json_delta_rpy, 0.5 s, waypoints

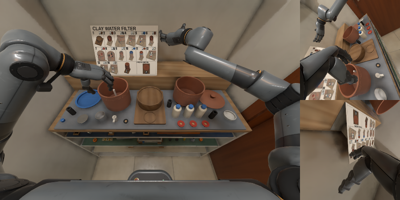R 779 -130 399, 98 -4 18, 12 86 -49, 96, tips 17 -13 122, 29 106 123, 6 107 125, -18 107 121. L 441 210 283, 19 9 -98, -42 91 0, 52, tips 17 -13 124, 27 -80 125, 6 -81 125, -16 -81 121. Base. Head 0 50. Camera 128 0 583, 64 0 -77, 0 -100 0

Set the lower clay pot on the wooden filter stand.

{"right": {"position": {"x": -32.3, "y": -117.1, "z": -85.4}, "rotation": {"roll": 13.5, "pitch": 44.4, "yaw": -26.5}, "thumb": {"thumb_x": -0.1, "thumb_y": 0.1, "thumb_z": 0.0}, "middle": {"middle_x": 0.0, "middle_y": -0.1, "middle_z": 0.0}, "ring": {"ring_x": 0.0, "ring_y": -0.1, "ring_z": 0.0}}, "left": {"position": {"x": -0.3, "y": 0.1, "z": 0.0}, "thumb": {"thumb_x": -0.1, "thumb_y": -0.2, "thumb_z": 0.0}, "index": {"index_x": -0.1, "index_y": -0.2, "index_z": 0.0}, "middle": {"middle_x": 0.0, "middle_y": -0.2, "middle_z": 0.0}, "ring": {"ring_x": -0.1, "ring_y": 0.2, "ring_z": 0.0}}, "head": {"pan": 0.2, "tilt": 0.0}}
